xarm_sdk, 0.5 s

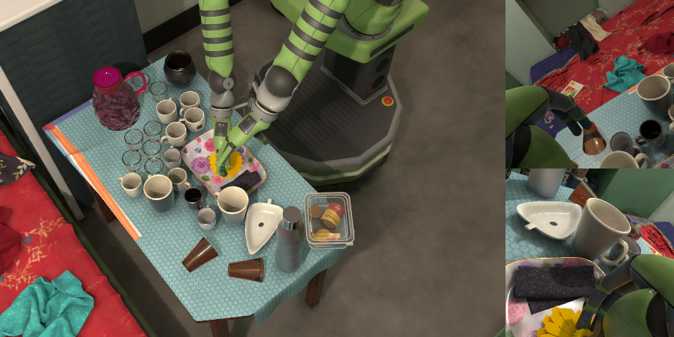R 605 195 653, 0 0 -100, 71 70 0, 30, tips 15 18 147, 23 62 144, 6 64 144. L 640 332 866, 0 0 -100, -100 0 0, 118, tips 15 27 141, 23 -110 144, 6 -110 144. Camera 1122 996 2116, -32 -42 -85, -78 63 -2
right.set_servo_cartesian([605.2, 194.8, 652.6, 179.9, 0.3, 134.7])
right.set_gripper_position(218)
right.move_thumb(14.8, 17.8, 146.5)
right.move_index(23.3, 62.4, 143.6)
right.move_middle(6.0, 63.9, 143.6)
left.set_servo_cartesian([639.8, 332.3, 865.7, 179.9, -0.1, -90.0])
left.set_gripper_position(850)
left.move_thumb(15.1, 27.5, 140.9)
left.move_index(23.1, -110.2, 143.8)
left.move_middle(6.1, -110.3, 143.7)

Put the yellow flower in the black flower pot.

right.set_servo_cartesian([604.1, 192.9, 668.8, 180.0, 0.2, 134.4])
right.set_gripper_position(96)
right.move_thumb(14.7, 27.2, 147.6)
right.move_index(22.8, 56.4, 142.7)
right.move_middle(6.0, 59.9, 142.6)
left.set_servo_cartesian([639.7, 332.1, 865.8, 179.9, 0.0, -90.0])
